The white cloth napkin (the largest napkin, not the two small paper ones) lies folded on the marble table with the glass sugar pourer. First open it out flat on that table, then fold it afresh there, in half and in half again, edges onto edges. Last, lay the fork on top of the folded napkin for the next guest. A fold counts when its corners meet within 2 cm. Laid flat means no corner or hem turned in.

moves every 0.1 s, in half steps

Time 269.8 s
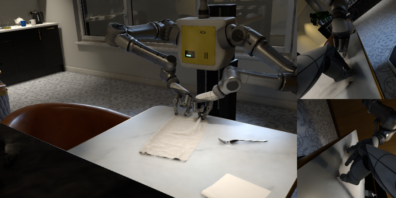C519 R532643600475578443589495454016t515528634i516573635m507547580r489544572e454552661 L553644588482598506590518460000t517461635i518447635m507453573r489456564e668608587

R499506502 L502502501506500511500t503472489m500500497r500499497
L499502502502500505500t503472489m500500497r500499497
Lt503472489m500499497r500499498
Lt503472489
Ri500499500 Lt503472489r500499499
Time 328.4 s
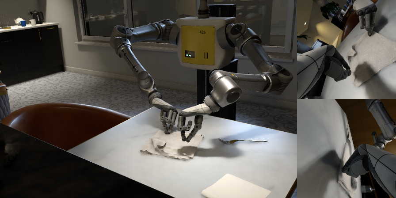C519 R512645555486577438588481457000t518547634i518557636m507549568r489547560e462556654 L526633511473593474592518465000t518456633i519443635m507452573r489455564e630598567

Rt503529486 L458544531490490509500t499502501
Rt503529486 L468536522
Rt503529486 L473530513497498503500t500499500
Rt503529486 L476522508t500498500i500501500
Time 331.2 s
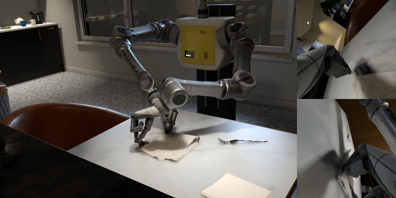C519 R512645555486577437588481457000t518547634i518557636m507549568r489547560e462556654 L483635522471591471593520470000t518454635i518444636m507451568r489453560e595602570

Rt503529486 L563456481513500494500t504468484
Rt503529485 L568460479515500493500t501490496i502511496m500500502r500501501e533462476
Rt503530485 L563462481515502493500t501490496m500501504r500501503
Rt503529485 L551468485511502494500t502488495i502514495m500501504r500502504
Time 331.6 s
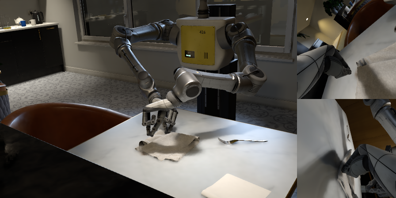C519 R512645555486577438588481457000t518547634i518557636m507549568r489547560e462556654 L496627518475595480594519471000t518455635i518444636m507452570r489454562e604595565

Rt503529486 L533478491508500497500t503485494i503516494m500500498r500499498
Rt503529486 L516488498505500498500t502491496i502511496r500499497
Rt503529486 Lt501496498i501504499
Rt503529485 Lt501497498i500503499m500500501r500501501
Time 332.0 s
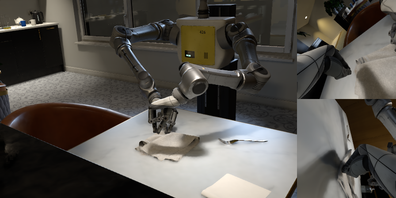C519 R512645555486577438588481457000t518547634i518557636m507549568r489547560e462556654 L500625517477596484594518471000t518456634i518444636m507452568r489454560e606593564

Rt503529485 Lm500501503r500501503
Rt503529486 L504496501m500501504r500501503
Rt503529486 L514496497501500498500m500500503r500501503
Rt503529486 L529494492504502495500m500500502
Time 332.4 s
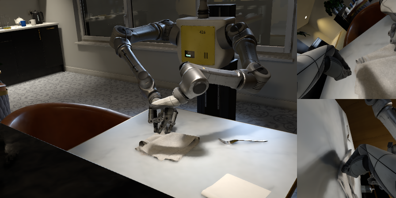C519 R512645555486577438588481457000t518547634i518557636m507549568r489547560e462556654 L502625516477596484594517472000t517457634i519445636m507453572r489455564e607593564

Rt503529486 L551490485507504492500
Rt503529485 L567486481511506489500t501495498i500502499m500500501
Rt503529485 L577486478511508487500
Rt503530485 L577484478511508487500t501496498i501501499
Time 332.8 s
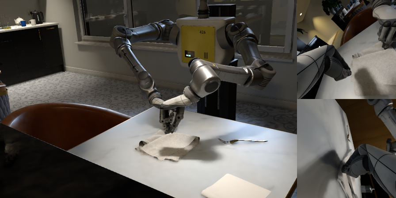C519 R512645555486577438588481457000t518547634i518557636m507549568r489547560e462556654 L514623513483598491594513469000t517458634i519446635m507452573r489455565e611589563

Rt503529486 L580484477514508486500i501499500m500500501r500500501
Rt503529486 L574486479513508488500i500499500
Rt503529486 L558488484509506488500
Rt503529486 L538492491505504491500
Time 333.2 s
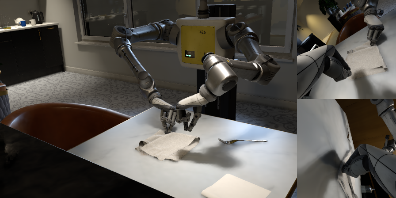C519 R512645555486577438588481457000t518547634i518557636m507549568r489547560e462556654 L529620508491600499593508465000t517458634i519446635m507452574r489455566e614583561

Rt503530485 L518496498
Rt503530485
Rt503529485
Rt503529486
Rt503529486 L500498504t501496498
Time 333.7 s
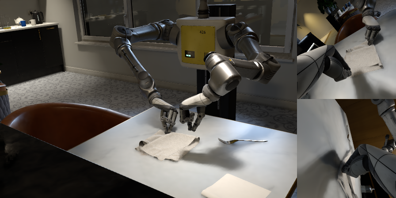C519 R512645555486577438588481457000t518547634i518557636m507549568r489547560e462556654 L532620507493600501593507464000t517458634i519446635m507452574r489455566e614582561

Rt503529486 L499506513
Rt503529486 L499516525501502498500
Rt503529486 L497532542499506497500i500498500
Rt503529485 L496542554499508497500
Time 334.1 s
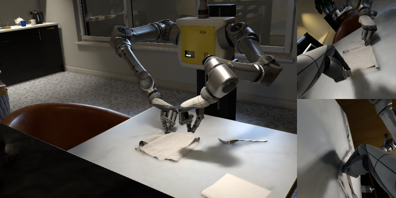C519 R512645555486577438588481457000t518547634i518557636m507549568r489547560e462556654 L531625513494600500592505462000t517459633i519446635m507452574r489455566e616585561

Rt503529485 L496548561499510497500
Rt503529486 L495548562499510497500
Rt503529486 L495548558499508497500i500498500e517528511
Rt503529486 L496544550501506498500
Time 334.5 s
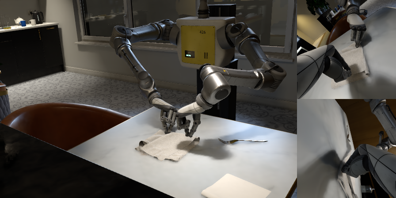C519 R512645555486577438588481457000t518547634i518557636m507549568r489547560e462556654 L531635525496600499590503456000t517459633i519446635m507452574r489455566e622593564

Rt503529486 L497536535t501496499
Rt503529486 L498530521500502500500
Rt503529485 L499528513
Rt503529486 L500524511
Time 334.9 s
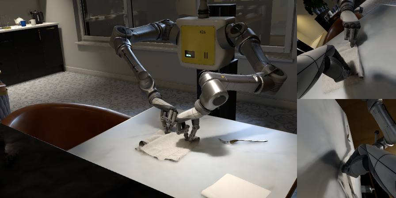C519 R512645555486577438588481457000t518547634i518557636m507549568r489547560e462556654 L530642529497600500589503455000t517459633i519446635m507452574r489455566e624597565

Rt503529486 L504516512
Rt503529486 L509506514t502488497i501505498
Rt503529486 L512500513t504476492i503517492m500500499r500500499
Rt503529486 L512498513t507467486i505526485m500500497r500499498
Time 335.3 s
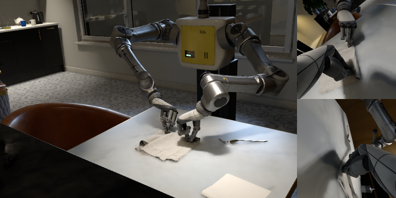C519 R512645555486577438588481457000t518547634i518557636m507549568r489547560e462556654 L532644531496600499589503455000t518456633i518446635m507452573r489455565e626598566

Rt503529485 L511498515t507467485i507527484m500500497r500499497
Rt503529485 L512498513m500500497r500499497
Rt503529486 L509498510t506470486i506530484m500499497r500499497
Rt503529486 L506498507
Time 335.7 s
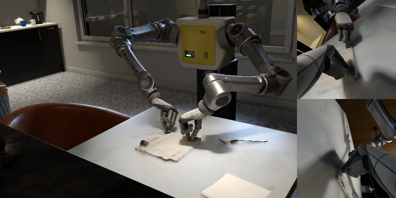C519 R512645555486577438588481457000t518547634i518557636m507549568r489547560e462556654 L534644533496600499589503455000t518453633i518444636m507452569r489454561e630599567

Rt503529486 L502498505t506470486m500499498
Rt503529486 Li506532484
Rt503529486 Lt506470486
Rt503529486 Lt503469486i506533483
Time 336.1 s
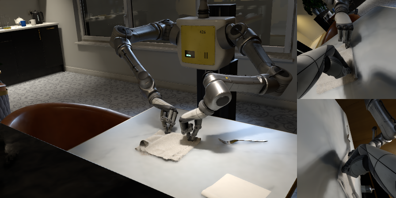C519 R512645555486577438588481457000t518547634i518557636m507549568r489547560e462556654 L535644533496600500589503455000t518453634i518443636m507451568r489454561e630599567

Rt503529486 Lt503469485
Rt503529486 Lt504469485
Rt503529486 L500498504t504469485
Rt503529486 L502498505t504469485
Rt503529486 L505498508t504469485
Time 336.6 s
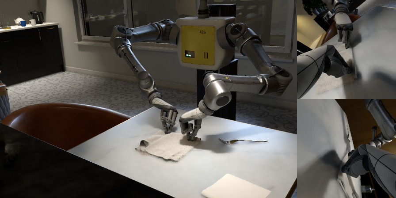C519 R512645555486577438588481457000t518547634i518557636m507549568r489547560e462556654 L535644534496600500589503455000t518452634i518443636m507451568r489454561e630599567

Rt503529486 L509498510t504469485
Rt503529486 L510498512t504469485
Rt503529486 L508498512t504469485
Rt503529485 L508500512t504469485
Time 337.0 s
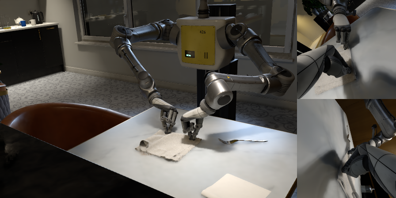C519 R512645555486577438588481457000t518547634i518557636m507549568r489547560e462556654 L536644536496600499589503455000t518452634i518443636m507451568r489454561e633599568

Rt503529485 L509498510t504469485
Rt503529486 L507498509t504469485
Rt503529486 L506498507t504469485
Rt503529486 L502498505t504469485
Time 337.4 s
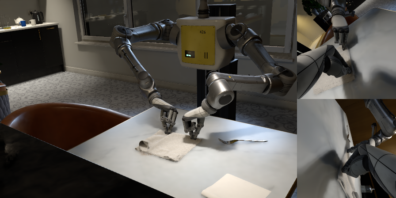C519 R512645555486577438588481457000t518547634i518557636m507549568r489547560e462556654 L538644537496600499589503455000t518452634i518443636m507451568r489454561e635599568

Rt503529486 Lt504469485
Rt503529486 Lt504469485
Rt503529486 Lt504469485
Rt503529486 Lt504469485
Rt503529486 L500498504t504469485
Rt503529486 L504498506t504469485
Rt503529486 L506498507t504469485
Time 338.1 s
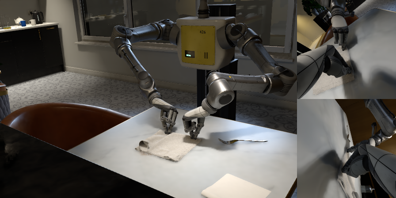C519 R512645555486577438588481457000t518547634i518557636m507549568r489547560e462556654 L538644538496600500589503455000t518452634i518443636m507451568r489454561e636599568

Rt503529486 L507498509t504469485
Rt503529486 L507498509t504469485
Rt503529486 L506498507t504469485
Rt503529486 Lt504469485
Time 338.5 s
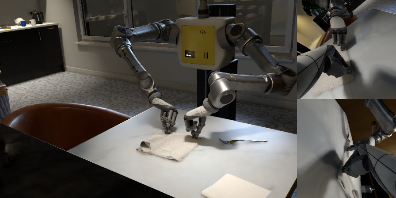C519 R512645555486577438588481457000t518547634i518557636m507549568r489547560e462556654 L540644539496600499589503455000t518452634i518443636m507451568r489454561e638600569

Rt503529486 Lt504469485
Rt503529486 L499492502t504469485
Rt503529486 L499486502t504469485
Rt503529486 L498474499t504469485
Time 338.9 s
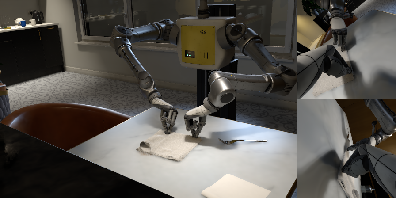C519 R512645555486577438588481457000t518547634i518557636m507549568r489547560e462556654 L540643539496600500589503455000t518452634i518443636m507451568r489454561e638599569

Rt503529486 L495464496t504469485
Rt503529485 L482456474t504469485
Rt503529485 L466454448t504469485
Rt503529486 L454456435t501492497i502511496m500501501r500500501
